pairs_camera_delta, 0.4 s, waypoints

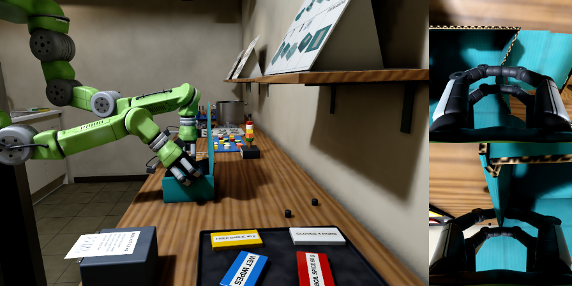R -50 111 867, 70 69 19, -6 -21 98, 8, tips 19 -11 129, 18 13 127, -18 5 129, -18 -5 129. L -96 80 1070, 0 98 21, -5 -21 98, 0, tips 18 7 127, 18 -4 128, -18 -6 128, -18 5 128. Base. Camera 361, -3 -98 -21

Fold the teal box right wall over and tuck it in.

R: position x=+0 y=-1 z=+2 rotation rx=+0.6 ry=+1.3 rz=-6.8 grip=-8 thumb thumb_x=-1 thumb_y=+13 thumb_z=-8 index index_x=+0 index_y=-16 index_z=-9 middle middle_x=+0 middle_y=-26 middle_z=-17 ring ring_x=+0 ring_y=+26 ring_z=-17 | L: position x=-5 y=+21 z=+7 rotation rx=+0.1 ry=-0.2 rz=+1.5 thumb thumb_x=+0 thumb_y=-11 thumb_z=-6 index index_x=+0 index_y=+20 index_z=-13 middle middle_x=+0 middle_y=+21 middle_z=-14 ring ring_x=+0 ring_y=-21 ring_z=-14 | base forward=+0 left=+0 turn_left=+0.0
